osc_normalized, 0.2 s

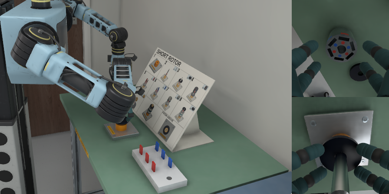R 329 -17 53, 1 -1 -100, 28 -96 1, 37, tips 19 -27 112, 19 27 112, -19 27 112, -19 -27 112. L 313 341 78, 0 0 -100, 0 -100 0, 62, tips 19 39 131, 19 -39 131, -19 -39 131, -19 39 131. Base. Camera 307 -1137 677, 9 90 -42, 100 -8 5

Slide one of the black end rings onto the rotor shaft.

[0.000, 0.000, 0.000, 0.000, 0.000, 0.000, 0.07, 0.000, -0.041, 0.031, 0.000, 0.045, 0.031, 0.000, 0.044, 0.031, 0.000, -0.040, 0.031, 0.000, 0.000, 0.000, 0.000, 0.000, 0.000, -0.11, 0.000, 0.000, 0.000, 0.000, 0.000, 0.000, 0.000, 0.000, 0.000, 0.000, 0.000, 0.000, 0.000, 0.000, 0.000]
